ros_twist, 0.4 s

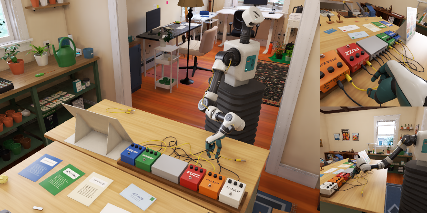R 412 -566 96, 35 -18 -92, -58 -81 -6, 9, tips 15 30 124, 15 64 126, 6 43 74, -10 40 66, -22 39 60. Base. Camera 1299 -1405 1051, -76 43 -48, 49 87 0

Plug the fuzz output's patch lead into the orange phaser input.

twist: {linear: {x: 0.022, y: 0.090, z: 0.003}, angular: {x: -0.04, y: -0.01, z: 0.65}}
gripper: {position: 0.009}
thumb: {thumb_x: 0.000, thumb_y: 0.000, thumb_z: 0.000}
index: {index_x: 0.000, index_y: 0.000, index_z: 0.000}
middle: {middle_x: 0.000, middle_y: 0.000, middle_z: 0.000}
ring: {ring_x: 0.000, ring_y: 0.000, ring_z: 0.000}
little: {little_x: 0.000, little_y: 0.000, little_z: 0.000}
cmd_vel: {linear: {x: 0.000, y: 0.000}, angular: {z: 0.000}}
